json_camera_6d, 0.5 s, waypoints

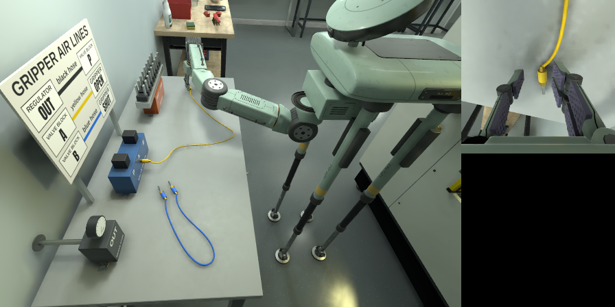R -217 -387 1274, -17 52 84, -88 29 -36, 44. Base. Camera 1536, 6 -70 -71
{"arm": {"position": [-0.217, -0.387, 1.274], "rotation": [0.435, 0.800, -0.413, -0.885, 0.295, -0.361], "gripper": 0.044}, "base": [0.000, 0.000, 0.000]}

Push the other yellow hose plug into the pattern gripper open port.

{"arm": {"position": [-0.219, -0.380, 1.284], "rotation": [0.433, 0.801, -0.413, -0.886, 0.293, -0.360], "gripper": 0.043}, "base": [0.000, 0.000, 0.000]}
